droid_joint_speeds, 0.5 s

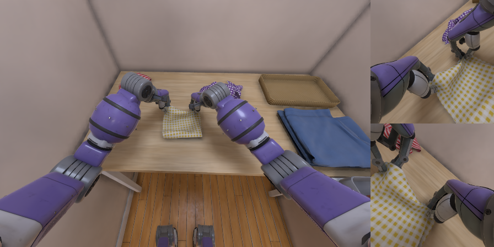R joints 58 17 -39 89 21 -68 24, 581 -47 827, 2 6 -100, 96 27 3, 0, tips 16 40 123, 23 54 125, 6 55 124, -10 43 56. L joints 55 19 -29 98 25 -81 19, 555 91 862, -7 -5 -100, -97 25 5, 0, tips 17 -42 123, 24 -57 125, 6 -56 125, -10 -43 56. Torso joints 443. Base. Head 0 54. Camera 154 0 1317, 58 0 -81, 0 -100 0

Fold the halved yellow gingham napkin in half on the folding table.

[-0.04, 0.07, 0.03, 0.21, 0.02, -0.14, 0.04, 1.00, 0.000, 0.000, 0.000, 0.000, 0.000, 0.000, 0.000, 0.000, 0.000, 0.000, 0.000, 0.000, 0.00, 0.00, 0.00, 0.00, 0.00, 0.00, 0.00, 1.00, 0.000, 0.000, 0.000, 0.000, 0.000, 0.000, 0.000, 0.000, 0.000, 0.000, 0.000, 0.000, 0.000, 0.000, 0.000, 0.000, 0.00, 0.00]
